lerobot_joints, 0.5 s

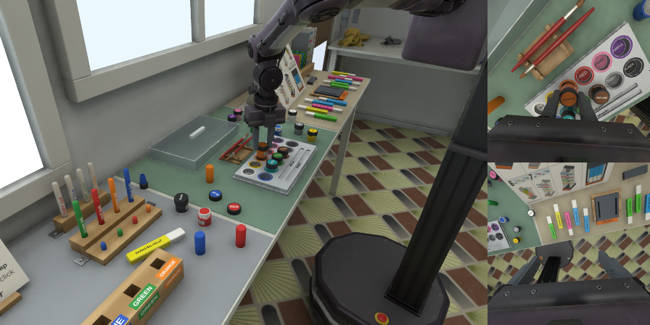R joints 140 42 -121 121 -77 33 156, 405 -179 358, 0 0 -100, 11 -99 0, 110. L joints 93 71 -125 108 -59 -9 -88, 380 358 64, 0 0 -100, -53 -85 0, 33. Torso joints 801. Base. Camera -118 1073 529, 53 -67 -52, -77 -64 4
{"right_j1.pos": 140.1, "right_j2.pos": 42.5, "right_j3.pos": -120.9, "right_j4.pos": 120.8, "right_j5.pos": -76.9, "right_j6.pos": 32.7, "right_j7.pos": 155.9, "right_grip.pos": 100, "left_j1.pos": 93.4, "left_j2.pos": 71.1, "left_j3.pos": -125.4, "left_j4.pos": 108.0, "left_j5.pos": -58.9, "left_j6.pos": -8.5, "left_j7.pos": -87.7, "left_grip.pos": 30, "t1.pos": 801.4, "forward.pos": 0.0, "left.pos": 0.0, "turn_left.pos": 0.0}

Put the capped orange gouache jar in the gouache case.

{"right_j1.pos": 140.1, "right_j2.pos": 42.4, "right_j3.pos": -120.9, "right_j4.pos": 120.6, "right_j5.pos": -77.0, "right_j6.pos": 32.8, "right_j7.pos": 155.8, "right_grip.pos": 100, "left_j1.pos": 86.3, "left_j2.pos": 69.9, "left_j3.pos": -121.2, "left_j4.pos": 105.2, "left_j5.pos": -56.6, "left_j6.pos": -10.0, "left_j7.pos": -89.3, "left_grip.pos": 44, "t1.pos": 800.7, "forward.pos": 0.1, "left.pos": 0.0, "turn_left.pos": 0.0}
